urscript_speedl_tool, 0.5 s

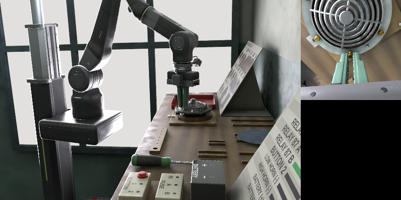R 109 302 1187, 0 100 0, 77 0 -64, 8. Base. Camera 378, -1 23 97, 100 4 0

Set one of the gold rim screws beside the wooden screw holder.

speedl(in_tool([-0.026, 0.006, -0.036, 0.00, 0.00, 0.11]), a=5)
rq_move(254)
set_base([0.000, 0.000, 0.000])
